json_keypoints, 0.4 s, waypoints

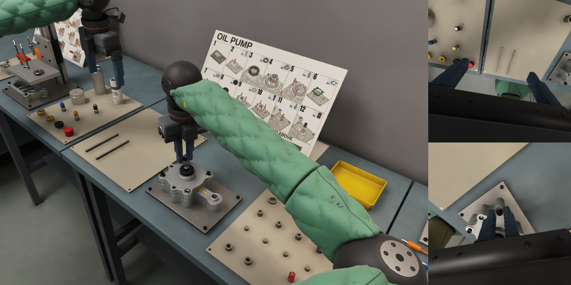R 703 76 851, -1 0 -100, 93 -36 -1, 16. L 698 361 983, -1 0 -100, 0 -100 0, 110. Base. Camera 251 -380 1388, 62 50 -61, 64 -77 3
{"right": {"points": [704.1, 76.2, 971.4, 686.3, 82.2, 851.5, 719.6, 69.2, 851.3]}, "left": {"points": [699.1, 360.4, 1102.6, 698.6, 295.9, 982.4, 698.3, 425.7, 982.9]}, "base": [0.0, 0.0, 0.000]}

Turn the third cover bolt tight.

{"right": {"points": [704.4, 76.3, 971.5, 685.5, 74.8, 851.7, 721.2, 75.5, 851.4]}, "left": {"points": [699.3, 360.5, 1102.4, 698.8, 295.9, 982.3, 698.5, 425.8, 982.6]}, "base": [0.1, 0.0, 0.000]}
